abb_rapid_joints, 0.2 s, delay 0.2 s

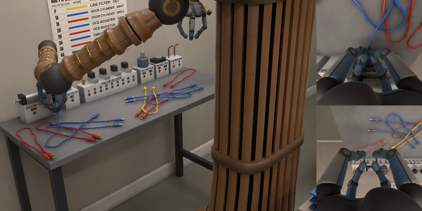R joints 70 61 -72 125 70 -115 -1, 571 -366 274, 11 1 -99, 70 71 8, 33, tips 0 -26 178, 26 0 179, 0 26 179, -26 0 179. L joints 55 59 -84 86 56 -89 -16, 743 366 51, 8 0 -100, -71 70 -6, 1, tips 0 11 180, 14 -1 180, 4 -9 173, -11 2 174. Torso joints 385. Base. Camera -837 1108 766, 69 -60 -40, -67 -74 -4
T_ROB_R: MoveAbsJ [69.9,61.4,-71.6,124.9,69.5,-115.3,-1.4], vmax, fine, tool0;
T_ROB_R: g_MoveTo 33.0;
T_ROB_R: Set_thumb [0.0,-26.4,178.4];
T_ROB_R: Set_index [26.2,-0.1,178.6];
T_ROB_R: Set_middle [0.0,26.2,178.6];
T_ROB_R: Set_ring [-26.3,-0.1,178.6];
T_ROB_L: MoveAbsJ [55.0,58.9,-84.1,86.2,55.9,-88.7,-16.1], vmax, fine, tool0;
T_ROB_L: g_MoveTo 0.8;
T_ROB_L: Set_thumb [0.0,11.0,179.5];
T_ROB_L: Set_index [14.5,-0.8,179.9];
T_ROB_L: Set_middle [4.0,-9.4,173.2];
T_ROB_L: Set_ring [-10.9,2.3,173.9];
Set_torso [385.0];
Set_base [0.0,0.0,0.0];

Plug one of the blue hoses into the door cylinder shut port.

T_ROB_R: MoveAbsJ [69.9,61.5,-71.4,125.1,69.7,-115.4,-1.2], vmax, fine, tool0;
T_ROB_R: g_MoveTo 33.3;
T_ROB_R: Set_thumb [0.0,-26.5,178.4];
T_ROB_R: Set_index [26.5,-0.1,178.7];
T_ROB_R: Set_middle [0.0,26.5,178.7];
T_ROB_R: Set_ring [-26.5,-0.1,178.7];
T_ROB_L: MoveAbsJ [56.8,60.6,-84.2,90.4,58.6,-91.9,-15.4], vmax, fine, tool0;
T_ROB_L: g_MoveTo 37.7;
T_ROB_L: Set_thumb [0.0,27.2,178.6];
T_ROB_L: Set_index [27.1,0.2,178.3];
T_ROB_L: Set_middle [-0.5,-29.8,179.2];
T_ROB_L: Set_ring [-27.5,-0.2,178.8];
Set_torso [383.7];
